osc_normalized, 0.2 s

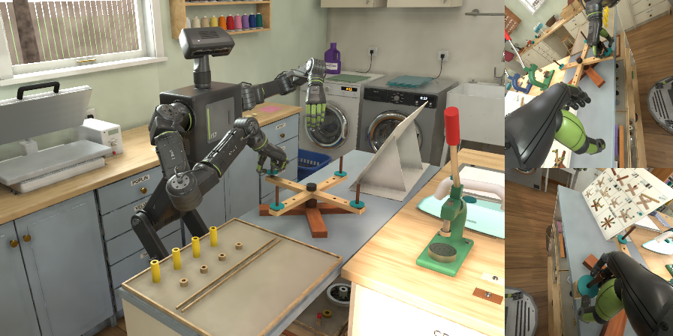R 331 -15 91, -15 11 -98, 60 80 0, 23, tips 16 21 106, 17 73 108, 6 45 64, -10 42 57, -22 41 52. L 317 291 205, -1 0 -100, -46 89 0, 72, tips 15 -3 124, 21 -90 125, 4 -90 126, -12 -91 121, -28 -93 108. Base. Camera 1088 -1209 663, -54 76 -36, 82 57 -2

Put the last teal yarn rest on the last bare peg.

[0.001, -0.001, -0.013, 0.000, 0.000, 0.000, 0.83, 0.000, 0.000, 0.000, 0.000, 0.000, 0.000, 0.000, 0.000, 0.000, 0.000, 0.000, 0.000, 0.000, 0.000, 0.000, 0.000, 0.000, 0.000, 0.000, 0.000, 0.000, -0.50, 0.000, 0.000, 0.000, 0.000, 0.000, 0.000, 0.000, 0.000, 0.000, 0.000, 0.000, 0.000, 0.000, 0.000, 0.000, 0.000, 0.000, 0.000]
